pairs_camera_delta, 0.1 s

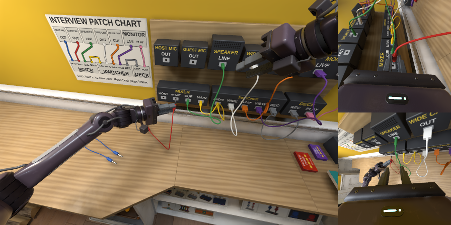R 206 -114 391, -44 13 89, 86 36 37, 30. L 13 -21 624, 93 -19 31, -9 71 70, 12. Base. Head -2 44. Camera 654, 0 -72 -70

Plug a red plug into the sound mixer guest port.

R: position x=+0 y=+0 z=+0 | L: position x=+0 y=-1 z=+1 rotation rx=+0.1 ry=-0.1 rz=+0.0 grip=-12 | base forward=+0 left=+0 turn_left=+0.0
